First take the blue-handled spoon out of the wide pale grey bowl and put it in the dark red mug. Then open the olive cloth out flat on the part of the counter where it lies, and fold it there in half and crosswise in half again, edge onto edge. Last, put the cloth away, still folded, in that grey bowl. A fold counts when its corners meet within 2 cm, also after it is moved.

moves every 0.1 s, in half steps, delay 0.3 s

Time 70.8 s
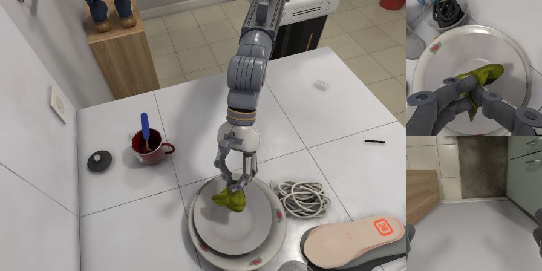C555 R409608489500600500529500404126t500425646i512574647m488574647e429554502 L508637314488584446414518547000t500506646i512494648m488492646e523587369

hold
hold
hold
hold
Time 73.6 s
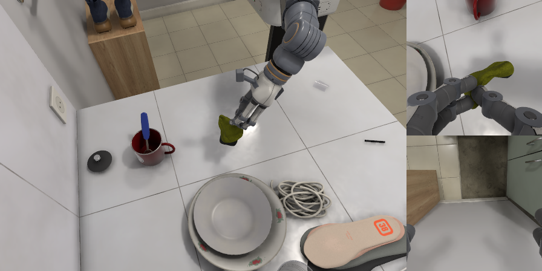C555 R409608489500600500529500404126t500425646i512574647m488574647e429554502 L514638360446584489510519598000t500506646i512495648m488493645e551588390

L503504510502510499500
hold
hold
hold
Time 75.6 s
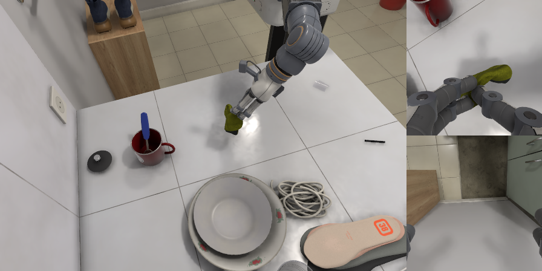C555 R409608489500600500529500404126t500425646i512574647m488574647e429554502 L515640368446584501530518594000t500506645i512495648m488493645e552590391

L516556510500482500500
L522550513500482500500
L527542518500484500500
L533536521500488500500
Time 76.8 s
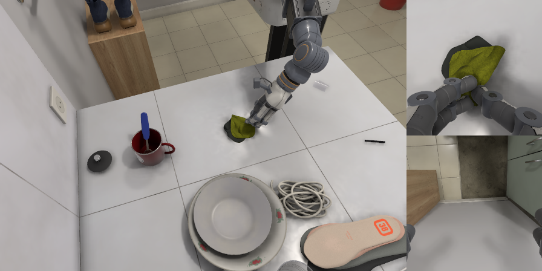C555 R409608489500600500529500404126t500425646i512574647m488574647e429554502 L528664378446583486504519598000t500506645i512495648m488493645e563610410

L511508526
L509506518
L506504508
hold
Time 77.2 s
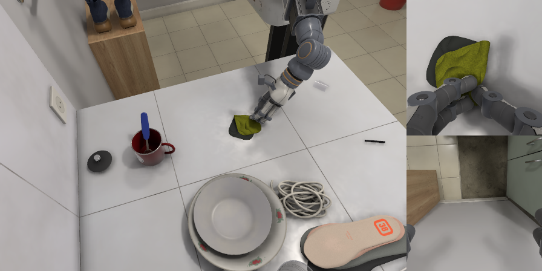C555 R409608489500600500529500404126t500425646i512574647m488574647e429554502 L532666385446583486504519598000t500506645i512495648m488493645e566611417

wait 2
Lt500480488i500518490m500513494
Lt500494495i500505495m500503498
Lt500510499i500491498m500491501
Lt500515500i500486499m500487501
Lt500516501i500484500m500486502
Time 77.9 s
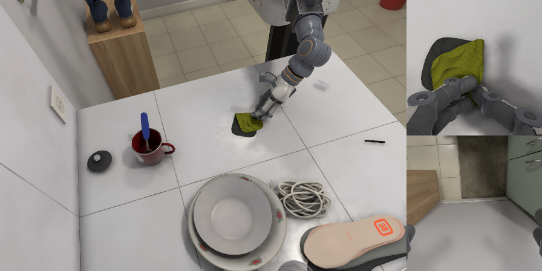C555 R409608489500600500529500404126t500425646i512574647m488574647e429554502 L533667387447583487504519598000t500506645i512495648m488493645e566611418

Lt500509501i500490501m500493501
Li500496501
Lt500499500
Lt500499500i500501500
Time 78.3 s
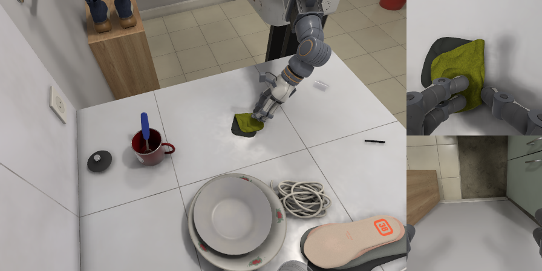C555 R409608489500600500529500404126t500425646i512574647m488574647e429554502 L533667387447583487504519598023t500521645i512481646m488480646e566611418

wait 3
L501494497
L499478498501500497500
L493462495500506491500
L482452491500516482500
L469452484500526473500
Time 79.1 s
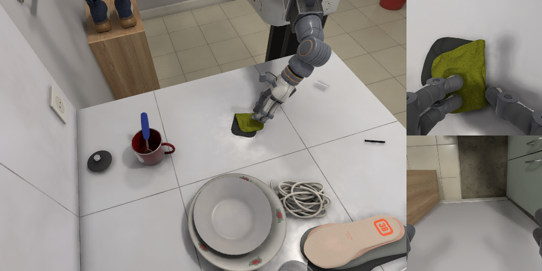C555 R409608489500600500529500404126t500425646i512574647m488574647e429554502 L533666386447584487504519598025t500521645i512480647m488480646e566610418

L460458480498534465500
L454466476498538461500
L454468476500538460500
L455470478501538462500
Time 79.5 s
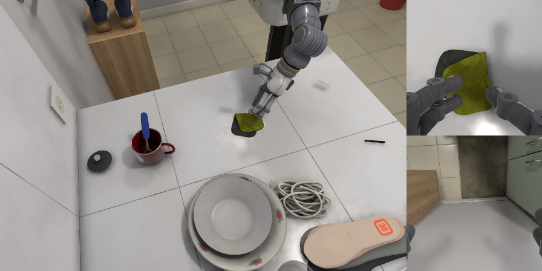C555 R409608489500600500529500404126t500425646i512574647m488574647e429554502 L528656385458591492520517596025t500521645i512480647m488480646e555598411

L456470480499538462500
L461474482499532467500
L472482485499524476500
L485490492499514485500
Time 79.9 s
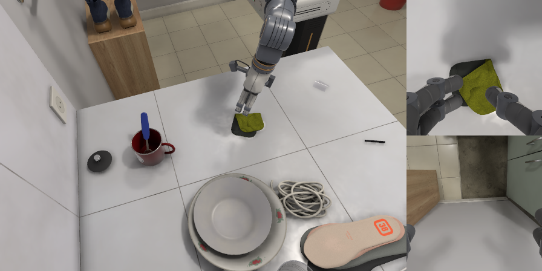C555 R409608489500600500529500404126t500425646i512574647m488574647e429554502 L520650381484599500549508587025t500521645i512480647m488480646e534589402

L495498496501506493500
hold
hold
L502502499
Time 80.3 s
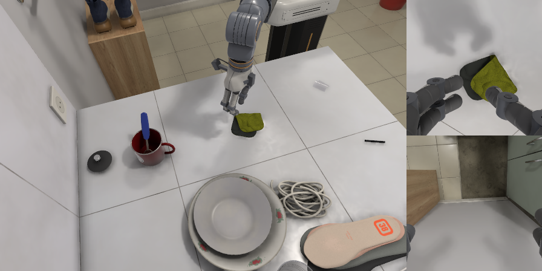C555 R409608489500600500529500404126t500425646i512574647m488574647e429554502 L515646378501600500563500578025t500521645i512480647m488480646e524587400

L501508497500494500500
L502522490498482501500
L501538484499468503500
L502548481501456502500
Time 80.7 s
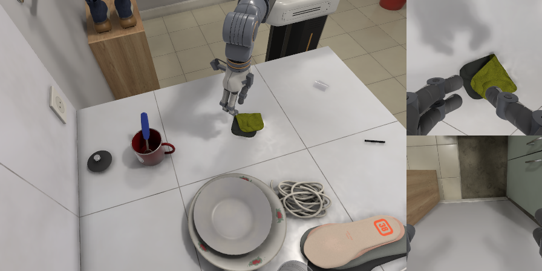C555 R409608489500600500529500404126t500425646i512574647m488574647e429554503 L515646378501600500563499578025t500521645i512480647m488480646e524587399

L501554479501452502500
L501554479498452501500
L501554484498462501500
L502552490500476500500
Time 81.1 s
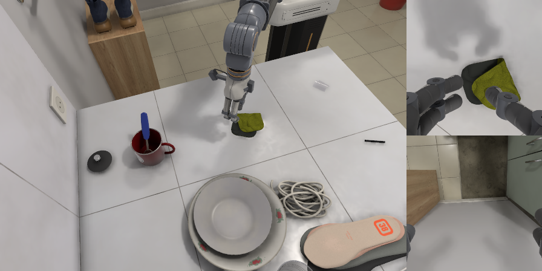C555 R409608489500600500529500404126t500425646i512574647m488574647e429554502 L514654375500600500542500591025t500521645i512480647m488480646e524594396

L502544495
L501534497
L502524499
L500518500
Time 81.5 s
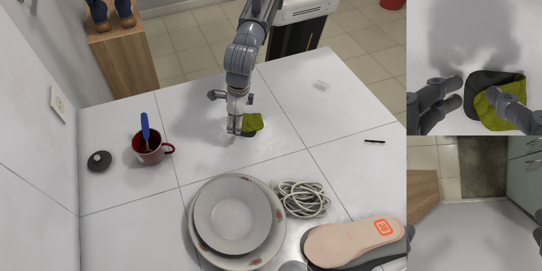C555 R409608489500600500529500404126t500425646i512574647m488574647e429554502 L514665373500600500519500598025t500521645i512480647m488480646e524603394

hold
L501504497
hold
L502504499
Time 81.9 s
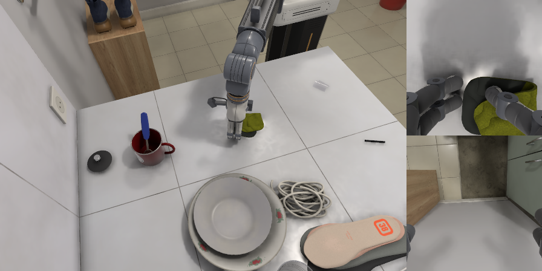C555 R409608489500600500529500404126t500425646i512574647m488574647e429554502 L514669373500600500519500598024t500521645i512480647m488480646e524606394

hold
Lt500496500i500505500m500505500
hold
Lt500496500i500505500m500505500
L501504497t500496500i500505500m500505500
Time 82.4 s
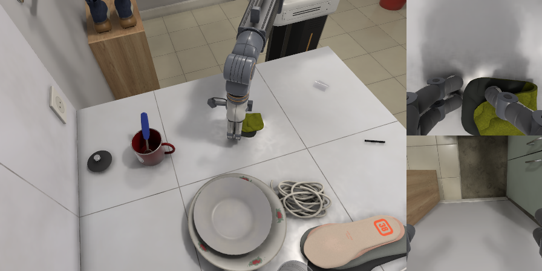C555 R409608489500600500529500404126t500425646i512574647m488574647e429554502 L514669373500600500519500598023t500520645i512481647m488480647e524606394

Lt500496501i500505500m500505500
L501506497t500496501i500505500m500505500
Lt500496501i500506500m500505500
Lt500495500i500506500m500505500
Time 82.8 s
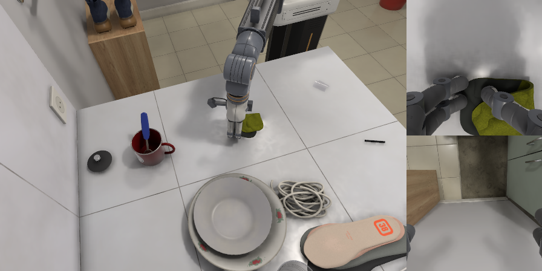C555 R409608489500600500529500404126t500425646i512574647m488574647e429554502 L514669373500600500519500598011t500515645i512487647m488487647e524606394

L501506497t500495500i500506500m500505500
Lt500495500i500506500m500505500
Lt500496501i500506500m500506500
Lt500501500i500506499m500506500
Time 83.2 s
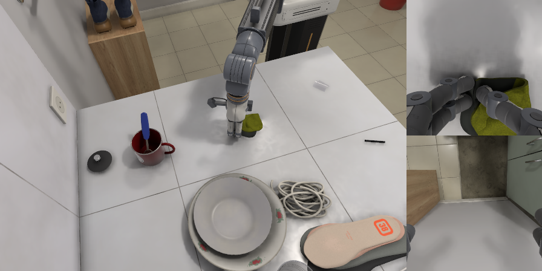C555 R409608489500600500529500404126t500425646i512574647m488574647e429554502 L514669373500600500519500598000t500509645i512493647m488492647e524606394

L502506499t500498499i500505498m500503499
L502506499t500491496i500509496m500508496
Lt500485494i500513494m500511495
Lt500482491i500515492m500514493
hold
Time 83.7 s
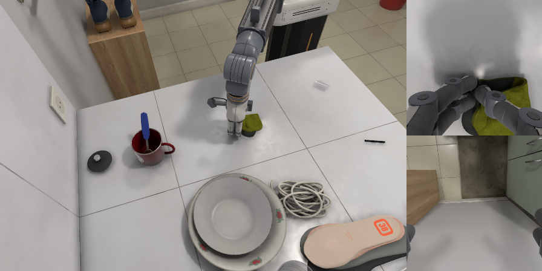C555 R409608489500600500529500404126t500425646i512574647m488574647e429554502 L514669373500600500519500598000t500509646i512495648m488495648e524606394

Lt500483492
Li500515493
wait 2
L503490501
L505476504
L506452512498498501500
L508434521
L512422532
L515420537
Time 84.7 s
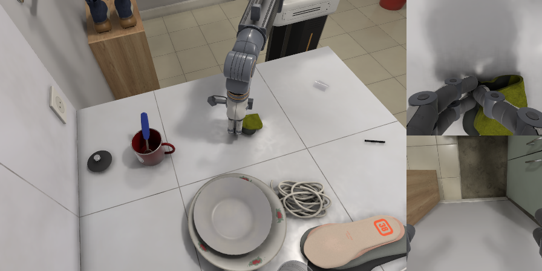C555 R409608489500600500529500404126t500425646i512574647m488574647e429554502 L515665373500600500519500598000t500508646i512495648m488495647e525601396

L516422539
L514430536
L509448527
L506468517
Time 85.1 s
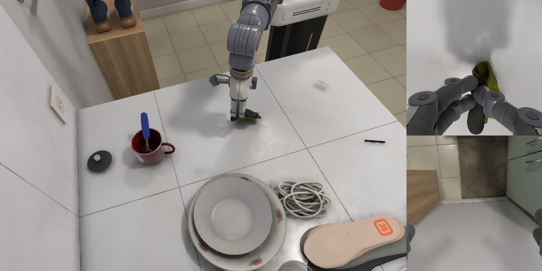C555 R409608489500600500529500404126t500425646i512574647m488574647e429554502 L517649380500600499519501598000t500508646i512495648m488495647e527588404

L505486506
hold
hold
hold
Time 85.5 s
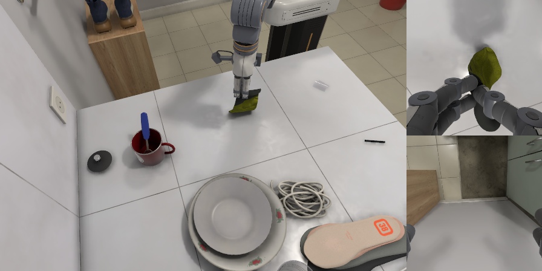C555 R409608489500600500529500404126t500425646i512574647m488574647e429554502 L519639386500600499519501598000t500508646i512495648m488495647e529581408

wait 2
L499512494
L497524486
L495540473503500501500
L495554464
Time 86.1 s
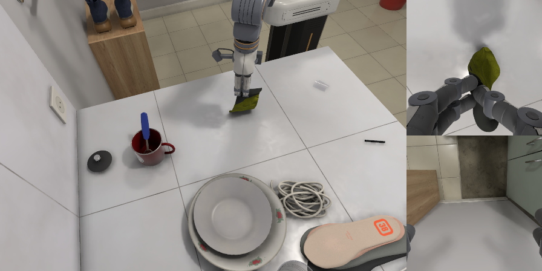C555 R409608489500600500529500404126t500425646i512574647m488574647e429554502 L519639385500600499519501598000t500508646i512495648m488495647e528582407

L493562456
L492564454500502500500
L492562450
L492560448
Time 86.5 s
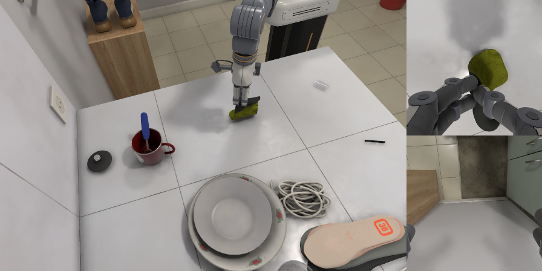C555 R409608489500600500529500404126t500425646i512574647m488574647e429554502 L518648380500600501519499598000t500508646i512495648m488495647e527590400

L493552452
L494542458
L495532464
L495528469
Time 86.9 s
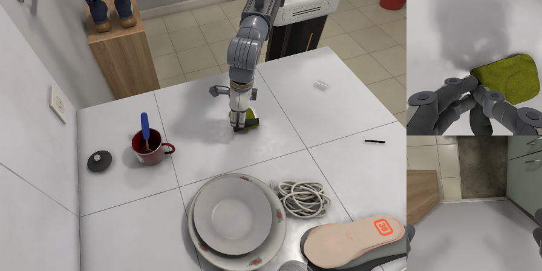C555 R409608489500600500529500404126t500425646i512574647m488574647e429554503 L515660370500600501519499598000t500508646i512495648m488495647e525599390

L497520477
L499514485
L500508491
hold
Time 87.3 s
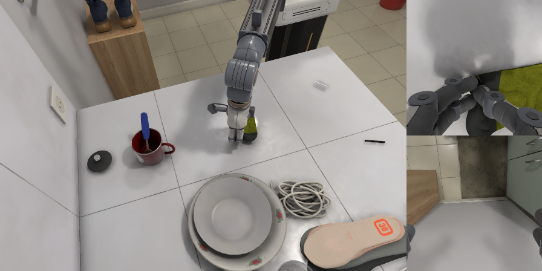C555 R409608489500600500529500404126t500425646i512574647m488574647e429554503 L514667363500600501519499598000t500508646i512495648m488495647e523604384

hold
hold
hold
Lm500513494
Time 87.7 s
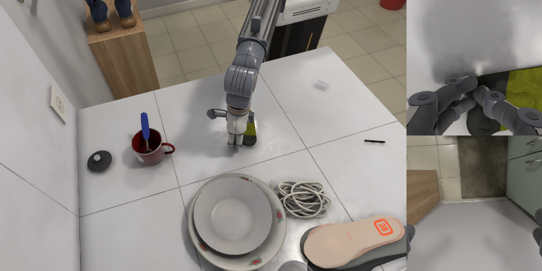C555 R409608489500600500529500404126t500425646i512574647m488574647e429554502 L514668362500600500519500598000t500508646i512495648m488495647e523605383

Lt500491495i500507495m500506496
Lt500505498i500493498m500492498
Lt500515500i500484499m500483500
Lt500517501i500482500m500482500
hold
Lt500505500i500494500m500495500
hold
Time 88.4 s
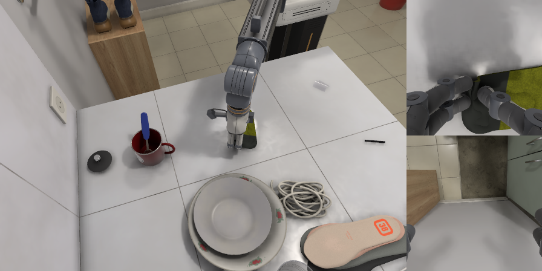C555 R409608489500600500529500404126t500425646i512574647m488574647e429554502 L514668362500600500519500598020t500519645i512483647m488482647e523605383

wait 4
L502498499
L502486499
L502468504500498500500
L502446517497494499500
L501430533497488499500
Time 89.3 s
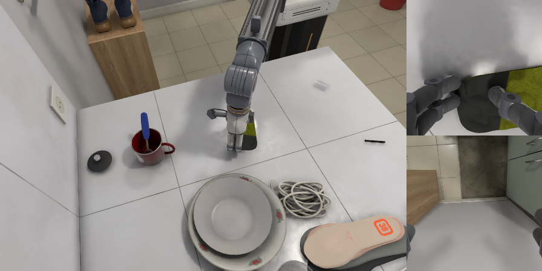C555 R409608489500600500529500404126t500425646i512574647m488574647e429554502 L514667362500600501519500598030t500524645i512477647m488477647e523604383

L503428555500482500500
L502434566503478501500
L502452557503482501500
L501470538502488499500
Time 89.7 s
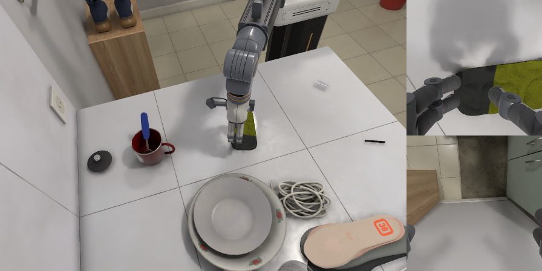C555 R409608489500600500529500404126t500425646i512574647m488574647e429554502 L514655366500600499513501599030t500524645i512477647m488477647e523593391

L501488515
L502496504500498500500
hold
hold
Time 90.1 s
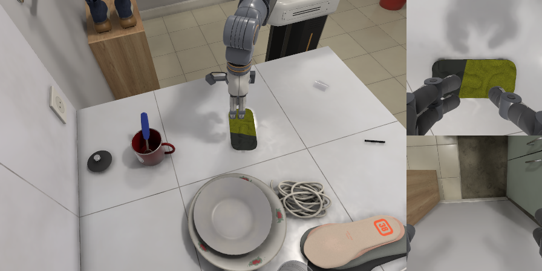C555 R409608489500600500529500404126t500425646i512574647m488574647e429554502 L514646377500600500502500600030t500524645i512477647m488477647e524587399

L511526495500498500500
L520552490501496502500
L528572488503496501500
L528578488502496499500
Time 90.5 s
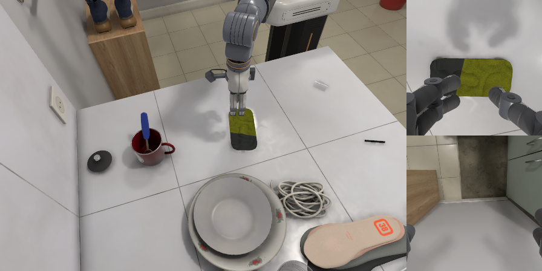C555 R409608489500600500529500404126t500425646i512574647m488574647e429554502 L514646377500600500502500600030t500524645i512477647m488477647e524588399

L521572492500496500500
L512560496
L505542497
L501528497
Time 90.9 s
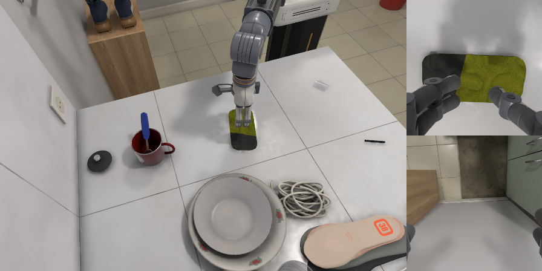C555 R409608489500600500529500404126t500425646i512574647m488574647e429554503 L519660375500600501499499600030t500524645i512477647m488477647e528600397

L502518499
L500514500
hold
hold
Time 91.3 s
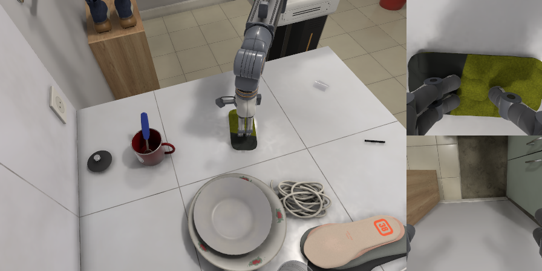C555 R409608489500600500529500404126t500425646i512574647m488574647e429554502 L520668375500600501498499600030t500524645i512477647m488477647e529605397

Lt500495500i500505500m500505500
hold
L502506499
Lt500496500i500504500m500505500
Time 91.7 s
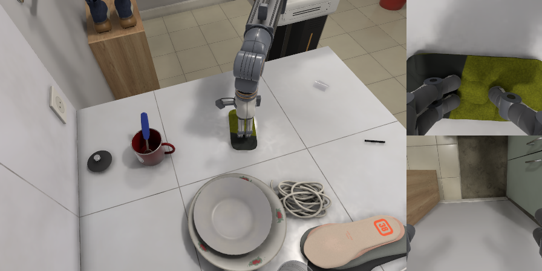C555 R409608489500600500529500404126t500425646i512574647m488574647e429554502 L520669375500600500498500600029t500523645i512478646m488478646e529606397

Lt500496500i500504500
Lt500496500i500504500m500504500
Lt500496500i500504500m500504500
Lt500496500i500504500m500504500
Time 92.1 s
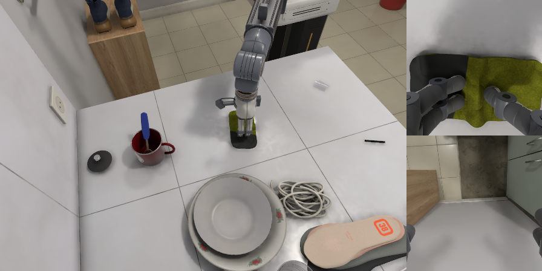C555 R409608489500600500529500404126t500425646i512574647m488574647e429554502 L520669375500600500498500600017t500518645i512484646m488484646e529606397

Lt500496500i500504500m500504500
Lt500496501i500504501m500504501
Lt500496501i500504501m500504501
Lt500496500i500504500m500504500
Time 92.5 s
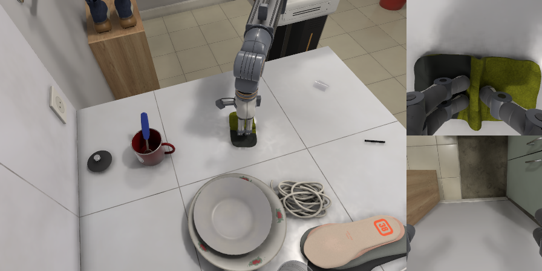C555 R409608489500600500529500404126t500425646i512574647m488574647e429554502 L520669375500600500498500600008t500513645i512488646m488488646e529606397

Lt500495500i500505500m500505500
L502504499t500495500i500505500m500505500
Lt500499500i500505500m500506500
Lt500500499i500507499m500507499
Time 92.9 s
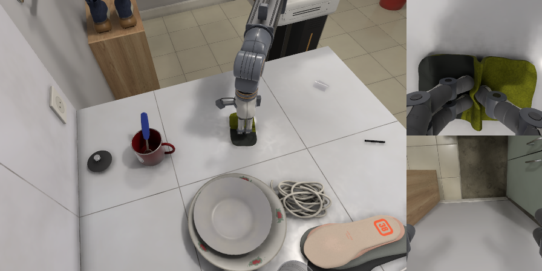C555 R409608489500600500529500404126t500425646i512574647m488574647e429554502 L520669375500600500498500600000t500509646i512492647m488492647e529606397

L500508500t500495498i500504498m500504498
L500506500t500490496i500506497m500506497
Lt500486495i500508496m500508496
Lt500485494i500510495m500510495
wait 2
L500492496
L501480493
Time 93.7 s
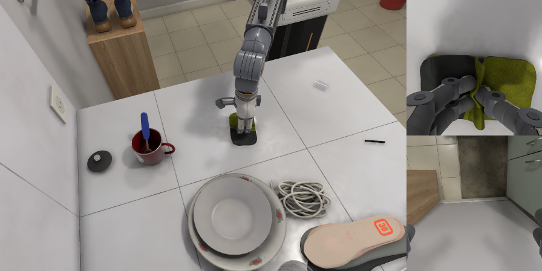C555 R409608489500600500529500404126t500425646i512574647m488574647e429554502 L520669375500600500498500600000t500509646i512493647m488494647e529605397

L502462486497500499500
L502448477493500499500
L501444463482500500500
L502448452473500500500
L504456446468500498500
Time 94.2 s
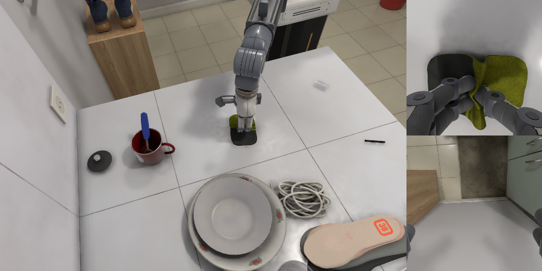C555 R409608489500600500529500404126t500425646i512574647m488574647e429554502 L520663373500600499498501600000t500508646i512493647m488494647e529599395

L502462447466500499500
L503472458473502500500
L503482471482502500500
L502494486491500500500
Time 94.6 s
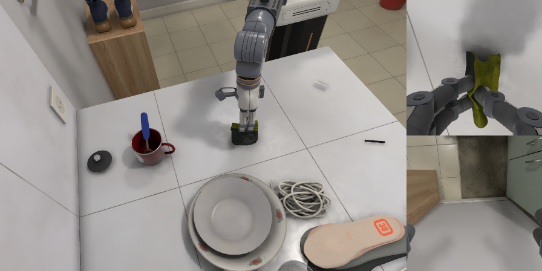C555 R409608489500600500529500404126t500425646i512574647m488574647e429554502 L520652363501598480498520598000t500508646i512493647m488493647e529593397

hold
L501502497
hold
hold
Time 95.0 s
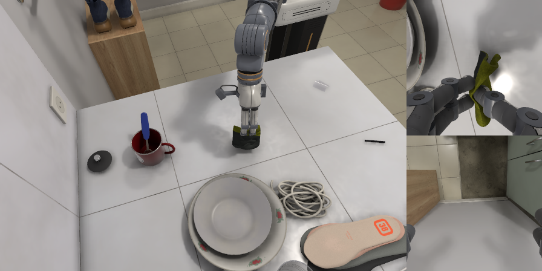C555 R409608489500600500529500404126t500425646i512574647m488574647e429554502 L520649358500595469498531595000t500508646i512493647m488493647e529592399

hold
hold
hold
L502514504497500499500
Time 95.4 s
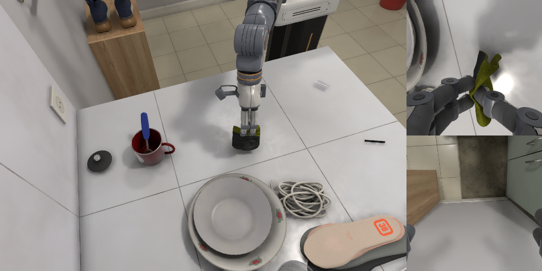C555 R409608489500600500529500404126t500425646i512574647m488574647e429554502 L520649358500595469498531595000t500508646i512493647m488493647e529592398

L503526510495500498500
L502536521495500498500
L502542530
L501542538503500501500
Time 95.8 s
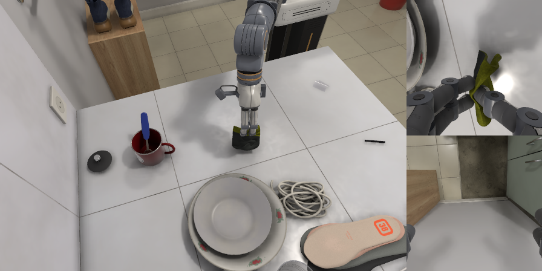C555 R409608489500600500529500404126t500425646i512574647m488574647e429554502 L520650358501595468499532595000t500508646i512493647m488493647e529594400

L500540540510500502500
L500536540519500502500
L501534538527500500500
L501530529534500501500
